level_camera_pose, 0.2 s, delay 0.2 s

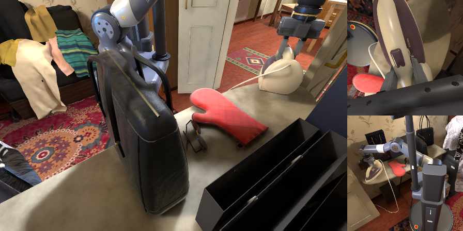R 390 269 561, -3 100 -9, 94 0 -35, 31. Camera 1277, 0 70 72, 100 1 0
R598567390497600491594500465031

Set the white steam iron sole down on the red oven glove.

R589566396494600493574500433000
